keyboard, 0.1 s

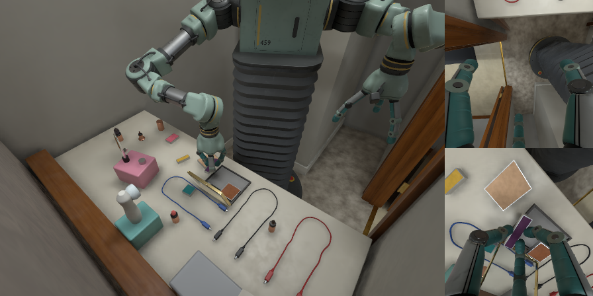R -55 592 546, 0 100 0, 87 0 -49, 19, tips 0 -20 147, 13 10 146, -13 10 145. L 396 392 515, 0 100 0, -97 0 22, 142, tips 0 82 147, 71 -41 147, -71 -41 147. Base. Camera 652, -2 68 73, 100 3 0

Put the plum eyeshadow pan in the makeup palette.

R> d3 f4 s3 e2 x3
